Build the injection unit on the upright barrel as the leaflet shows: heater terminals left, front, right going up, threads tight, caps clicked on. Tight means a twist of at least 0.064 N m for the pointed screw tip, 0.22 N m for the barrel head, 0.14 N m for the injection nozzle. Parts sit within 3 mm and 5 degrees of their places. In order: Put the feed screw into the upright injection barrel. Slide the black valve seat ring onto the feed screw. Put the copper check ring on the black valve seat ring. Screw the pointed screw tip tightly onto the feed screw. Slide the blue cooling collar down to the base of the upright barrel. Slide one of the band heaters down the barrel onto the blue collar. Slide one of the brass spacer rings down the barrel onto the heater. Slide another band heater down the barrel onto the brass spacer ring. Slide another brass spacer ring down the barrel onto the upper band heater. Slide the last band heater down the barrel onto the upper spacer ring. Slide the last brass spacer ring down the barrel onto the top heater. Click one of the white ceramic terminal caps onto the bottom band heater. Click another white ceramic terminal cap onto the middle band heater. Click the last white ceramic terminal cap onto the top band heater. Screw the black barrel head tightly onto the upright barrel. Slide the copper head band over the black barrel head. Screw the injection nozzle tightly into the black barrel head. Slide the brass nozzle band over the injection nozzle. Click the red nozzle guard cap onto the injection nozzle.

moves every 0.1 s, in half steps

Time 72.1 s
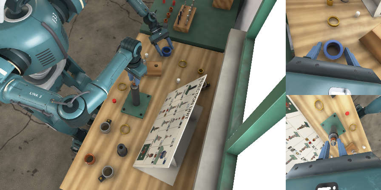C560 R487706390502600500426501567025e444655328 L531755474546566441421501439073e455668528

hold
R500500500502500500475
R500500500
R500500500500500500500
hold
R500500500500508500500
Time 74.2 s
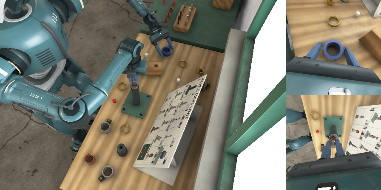C560 R487706389499600499599501485016e444657328 L531755474546566441421501439073e455668528

R502502502502608500500
R502500502502606500500
R502500502500608500500
R502500502500608498500
R502500500500606498500
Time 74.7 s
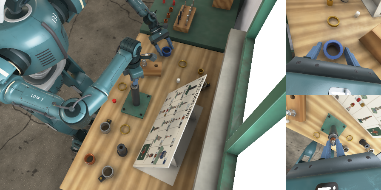C560 R486706389498600500532500405016e444660328 L531755474546566441421501439073e455668528

R502500500500606500500
R502500498500608500500
R502500498500610498500
R502500498500608498500
R502500498500608500500
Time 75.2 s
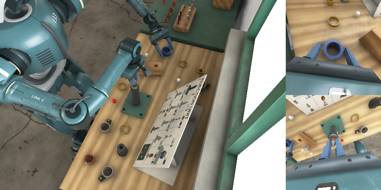C560 R486706389499600501439501421016e444661328 L531755474546566441421501439073e455668528

R502502498500606500500
R502502498500610500500
R502502498500608500500
R502502498500608500500e499516504
R502502498500600500500
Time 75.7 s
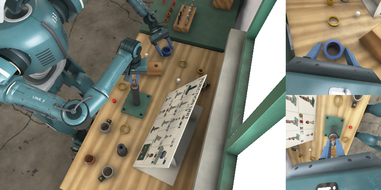C560 R486706390501600501400501507016e444664329 L531755474546566441421501439073e455668528

R500502498500564500500
hold
hold
hold
R500502500500500500515
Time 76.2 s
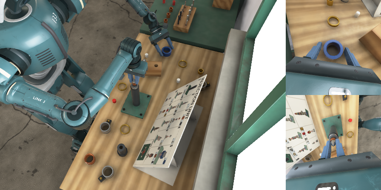C560 R486706390501600501406501534016e444665329 L531755474546566441421501439073e455668528

R500502500500500500509
R500500500
hold
R500498500500476500500
R500500500500434500500
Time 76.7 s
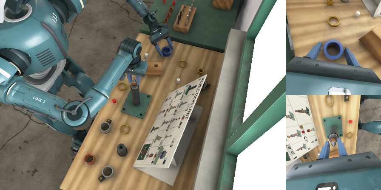C560 R486706390501600501403500522025e444665329 L531755474546566441421501439073e455668528

R502500500500406498500
R500500500500394498500
R500498500500392500500
R500498500498392500500
R500500500498394500500
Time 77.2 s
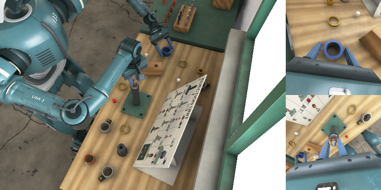C560 R486706389500600501426501433025e444662328 L531755474546566441421501439073e455668528

R498500502500392500500
R500500502500394500500
R500500500500392500500
R500500500500394500500
R500500500500394500500
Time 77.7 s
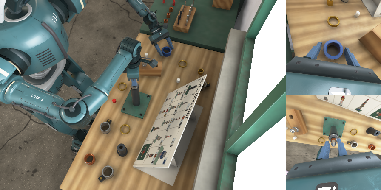C560 R486706389499600501505501400025e444660328 L531755474546566441421501439073e455668528

R500500500500392500500
R500502500500392500500
R500502498500392500500
R500500498500392500500
R500498500500392500500
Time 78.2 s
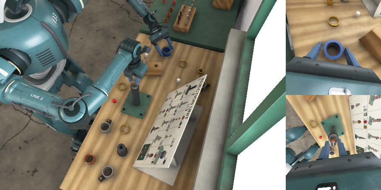C560 R487706389499600499590500457025e444658328 L531755474546566441421501439073e455668528

R500498500500392500500
R500500498500392500500
R500502498500392500500
R500502500500394500500
R500500502500394500500
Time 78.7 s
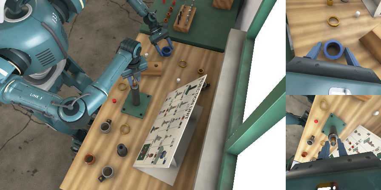C560 R487706389500600499586500551025e444657327 L531755474546566441421501439073e455668528

R500498502500392500500
R500498500500392500500
R500500498500394500500
R500500498500394500500
R500500500498394500500
